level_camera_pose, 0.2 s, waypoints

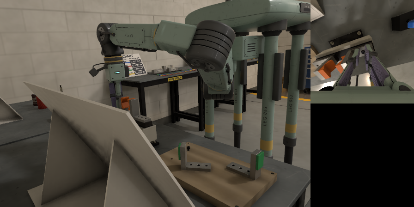R -145 189 767, 0 100 0, -36 0 93, 14. Base. Camera 315, -2 24 97, 100 7 0
R464547442500600500464500593014 B500500500

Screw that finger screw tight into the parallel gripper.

R464547442500600500426500568014
